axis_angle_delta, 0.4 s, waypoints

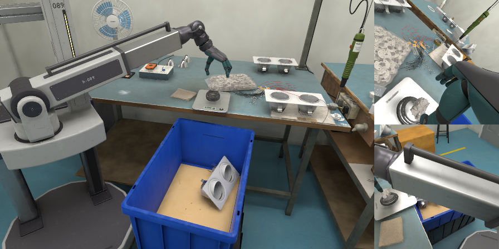R 89 794 912, 1 0 -100, 61 79 0, 78, tips 15 1 122, 21 94 122, 4 94 123, -12 95 120, -28 94 102. Camera 1016 22 1387, -71 46 -54, 54 84 1

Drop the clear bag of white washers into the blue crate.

position: -0.1 0.1 -1.1; rotation: 0.32 0.55 0.77 0.7; gripper: 7.8; thumb: 0.0 0.0 0.0; index: 0.0 0.0 0.0; middle: 0.0 0.0 0.0; ring: 0.0 0.1 0.0; little: 0.0 0.0 0.0
